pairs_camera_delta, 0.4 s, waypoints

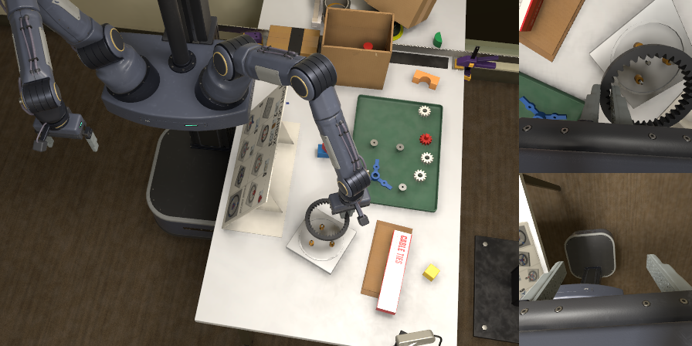R -485 -75 1570, 4 44 90, -99 -10 9, 110. L 258 120 1804, 4 44 90, -97 23 -8, 13. Base. Camera 1792, -4 -44 -90

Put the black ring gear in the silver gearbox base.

R: position x=+0 y=+0 z=+0 rotation rx=+0.0 ry=+0.1 rz=+0.0 | L: position x=-13 y=+42 z=+21 rotation rx=-0.3 ry=-1.1 rz=-2.0 grip=-13 | base forward=+0 left=+0 turn_left=+0.0
